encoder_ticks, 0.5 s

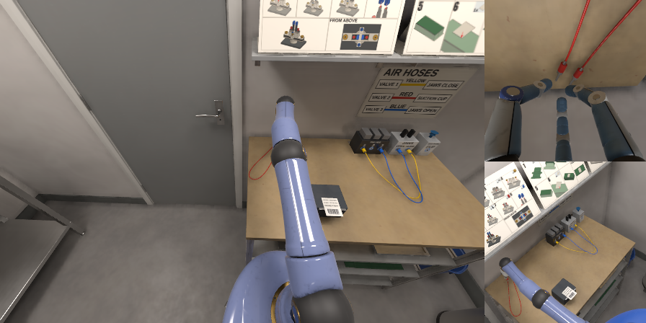R joints -11 67 -32 39 26 58 -59, 792 -23 75, 36 -12 -93, 60 79 13, 24, tips 0 -32 147, 7 4 147, -20 4 149. Torso joints 531. Base. Camera 20 154 695, 68 3 -73, 4 -100 0
1926,2809,1680,2487,2340,2707,1376,24,0,-32,147,7,4,147,-20,4,149,531,0,0,2048

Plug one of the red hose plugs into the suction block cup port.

1931,2827,1683,2467,2340,2709,1381,24,0,-32,147,7,4,147,-19,4,149,531,0,0,2048
